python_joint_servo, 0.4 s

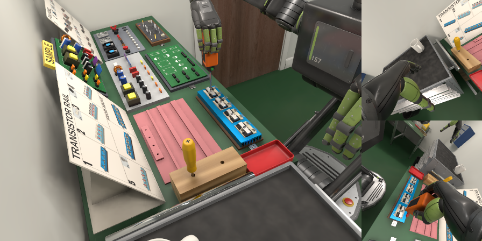R joints 131 67 -105 107 133 -78 -37, 379 -231 1022, 1 -1 -100, 20 98 -1, 36, tips 17 21 124, 22 71 125, 3 71 125, -13 68 122, -28 68 109. L joints 102 50 -46 98 76 -115 38, 457 288 1124, 0 0 -100, -100 0 0, 96, tips 15 12 123, 21 -106 124, 4 -106 125, -13 -107 122, -28 -104 102. Torso joints 275. Base. Camera 814 425 1431, -30 -67 -68, -87 49 -10
right.servo_j([2.290, 1.168, -1.828, 1.865, 2.328, -1.355, -0.639])
right.gripper.move(0.036)
right.move_thumb(0.017, 0.021, 0.124)
right.move_index(0.022, 0.071, 0.125)
right.move_middle(0.003, 0.071, 0.125)
right.move_ring(-0.013, 0.068, 0.122)
right.move_little(-0.028, 0.068, 0.109)
left.servo_j([1.781, 0.875, -0.810, 1.702, 1.330, -2.008, 0.669])
left.gripper.move(0.096)
left.move_thumb(0.015, 0.012, 0.123)
left.move_index(0.021, -0.106, 0.124)
left.move_middle(0.004, -0.106, 0.125)
left.move_ring(-0.013, -0.107, 0.122)
left.move_little(-0.028, -0.104, 0.102)
torso.move(0.275)
base.move(0.000, 0.000, 0.000)

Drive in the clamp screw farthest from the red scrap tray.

right.servo_j([2.150, 1.019, -1.758, 1.656, 2.503, -1.632, -1.185])
right.gripper.move(0.021)
right.move_thumb(0.017, 0.062, 0.108)
right.move_index(0.021, 0.048, 0.118)
right.move_middle(0.004, 0.060, 0.122)
right.move_ring(-0.012, 0.062, 0.120)
right.move_little(-0.027, 0.067, 0.109)
